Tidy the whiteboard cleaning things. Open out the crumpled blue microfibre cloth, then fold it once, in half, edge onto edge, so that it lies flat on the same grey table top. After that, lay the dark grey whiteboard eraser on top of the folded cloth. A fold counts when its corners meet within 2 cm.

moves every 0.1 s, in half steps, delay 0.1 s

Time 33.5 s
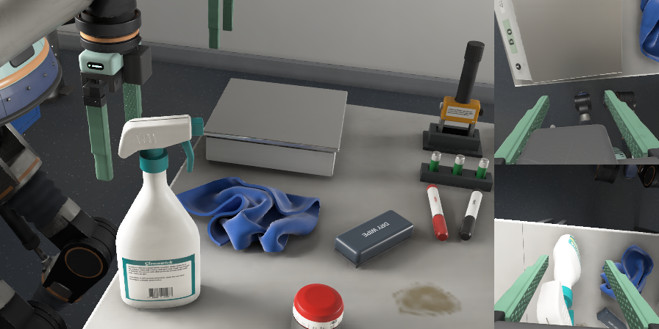C532 R465603416499600500522500597080e409572383 L493604519500600501477501403080e469558585

hold
R500494500 L500494500
R500480500e500482500 L500480500e500482500
R500464500e500464500 L500464500e500464500
R500454500e500454500 L500454500e500454500
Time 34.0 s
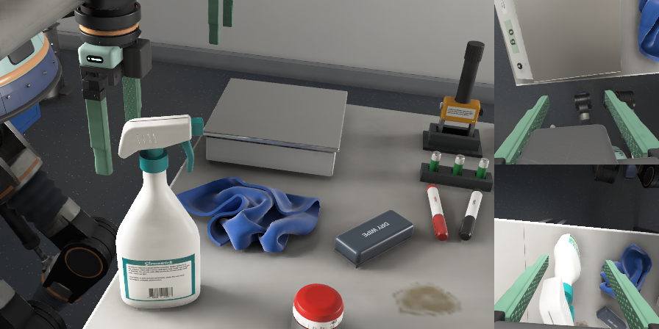C532 R465600415499600500523500597080e410571383 L493600519500600501477501403080e469557585

R500452500e502454500 L500452500e500454500
R500454500e502458501 L500454500e500458498
R500464500e500464500 L500464500e500464500
R500478500e498470499 L500478500e500470502
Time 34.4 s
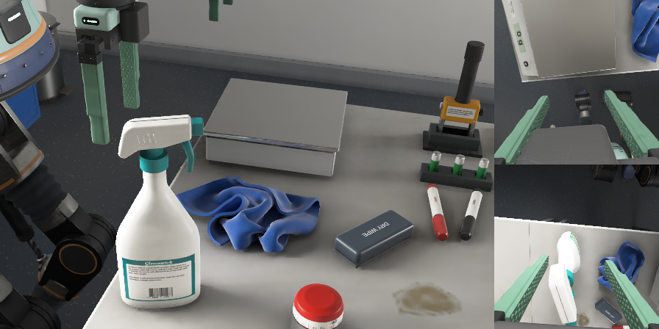C532 R465591415499600500522501597080e410561383 L493591519500600501477501403080e469547585

hold
hold
hold
hold
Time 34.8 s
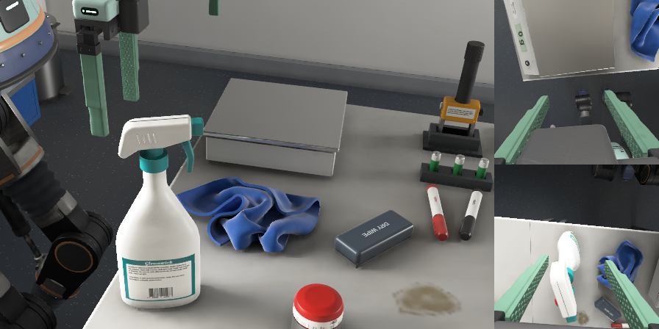C532 R465588415499600500522500597080e409558383 L493589520500600501477501403080e469543585

hold
R492496508500504500500e495492497
R483492521500510500500e490478492
R469486543500518498500e492470494
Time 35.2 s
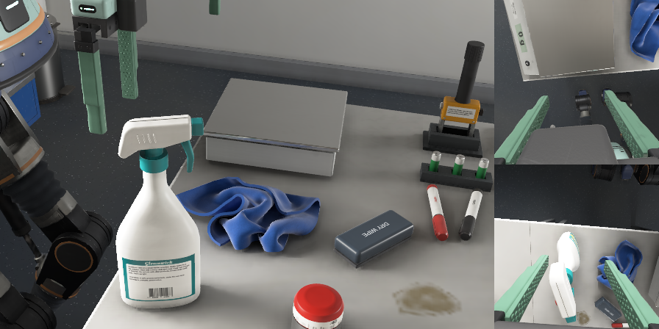C532 R464588417499600500524500597080e409557382 L493588519500600501477501403080e469543585

R465482558501530498500e497464495
R483486556502552493500e496454499
R503494545503572489500e496450499
R518496545507584488500e508464506
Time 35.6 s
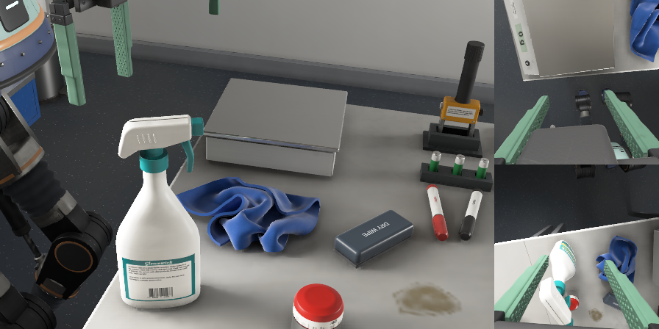C532 R459585428503600499553499585080e408549381 L493588519500600501477501403080e469543585

R526498545509584487500e522482515
R530500544511584487500
R531500542512584489500
R535502541514584488500
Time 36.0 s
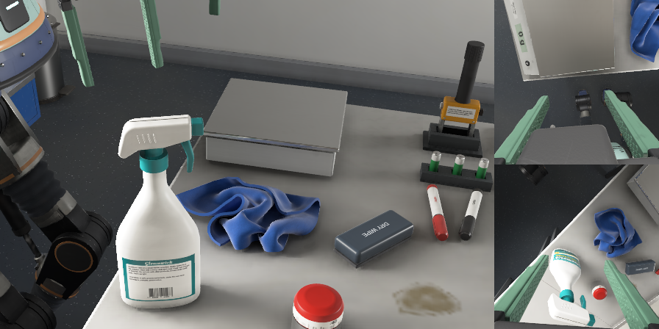C532 R465585437513599500592488537080e411544384 L493589520500600501477501403080e469543585

R540504537515584486500
R545506532519584485500
R548508527521582486500
R553512522523582486500
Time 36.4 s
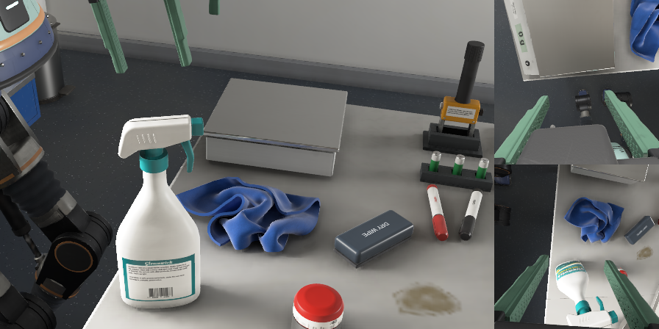C532 R474586445523597500594478475080e418544388 L493589519500600501477501403080e469543585

R556514519523582486500e523506519
R560514516526582487500e521504517
R563514511528578487500e518510516
R560516508528574487500e518518516
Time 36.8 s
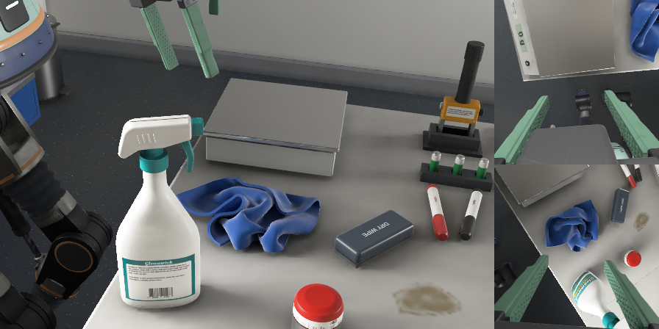C532 R486589449532595501559480422080e423545392 L493589520500600501477501403080e469543585

R551514508526564487500
R536510505520546489500
R522506505513528493500
R511502501505514497500
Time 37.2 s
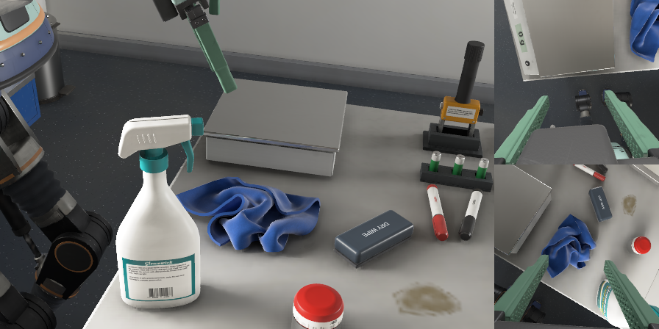C532 R496592450540592501521492403080e427549395 L493589519500600501477501403080e469543585

hold
R500500500
hold
R500500500500498500460
R500510498497496503460
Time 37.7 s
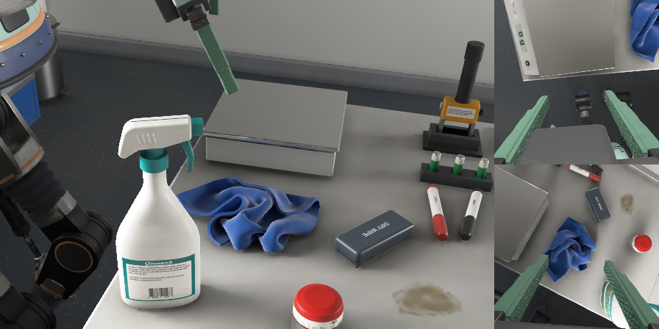C532 R497592450541591501517493402080e427549396 L493589519500600501477501403080e469543585

R497524495492492508460
R493548489485486514461
R492570485480478519500
R489588482476470527500
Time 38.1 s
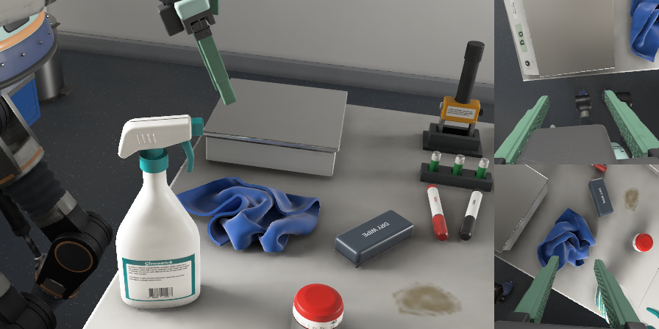C532 R496600449534594496527487405046e428550397 L493589520500600501477501403080e469543585

R486596479473466532500
R486604477474464535500
R488600478476466535500
R487594481479468532500
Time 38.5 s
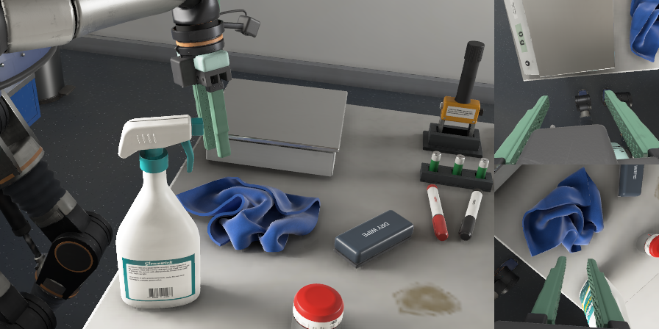C532 R493621444513598484554480418030e433556403 L493589519500600501477501403080e469543585

R489586482485472529500
R494576485492484517500
R498570490497494505500
R500558492
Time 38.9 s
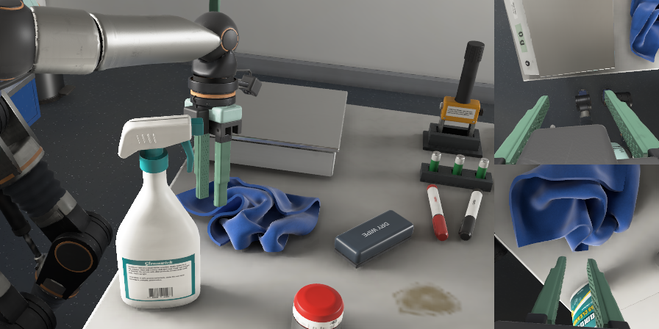C532 R491639441499597476569483430030e437563411 L493589520500600501477501403080e469543585

R500546494
R501530496
R500520498
R500510500
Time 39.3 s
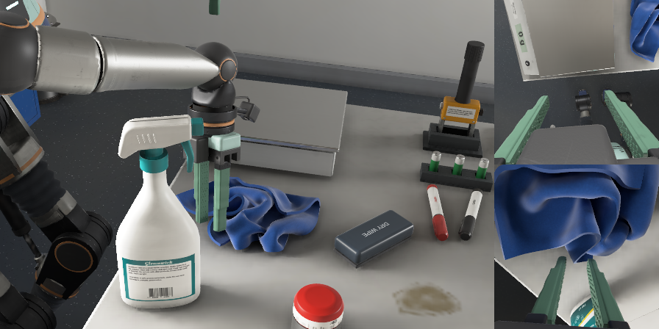C532 R491647439500597476569483430030e437568413 L493589519500600501477501403080e469543585

R500504500
hold
hold
R500500500500500500470
hold
